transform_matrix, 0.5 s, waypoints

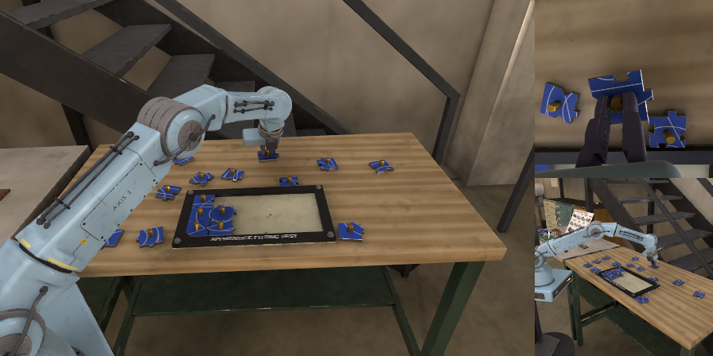R 778 211 78, 22 34 -91, 83 -56 -1, 13. Base. Camera 178 -485 594, 54 63 -56, 75 -66 -3
matrix: 0.520 0.826 0.218 0.778 0.753 -0.564 0.340 0.211 0.404 -0.012 -0.915 0.078; gripper: 0.013
base: 0.000 0.000 0.000

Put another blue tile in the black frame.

matrix: -0.214 0.972 -0.101 0.728 0.890 0.237 0.391 0.206 0.404 -0.006 -0.915 0.080; gripper: 0.001
